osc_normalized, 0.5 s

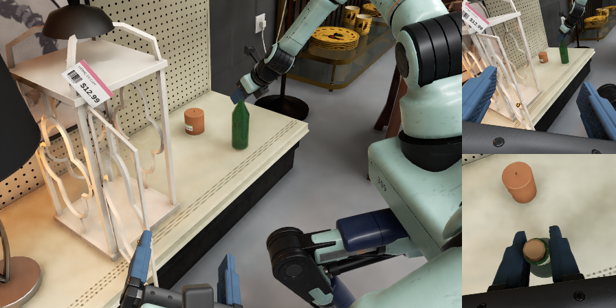R 170 -702 185, 39 -53 -75, -81 -59 0, 26. L 375 85 381, -11 -99 -7, -90 13 -41, 94. Camera 374 407 755, -13 -81 -57, -99 16 1

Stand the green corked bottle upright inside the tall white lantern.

[-0.001, -0.002, 0.082, 0.000, 0.000, 0.000, 0.99, 0.000, 0.000, 0.000, 0.000, 0.000, 0.000, -1.00]
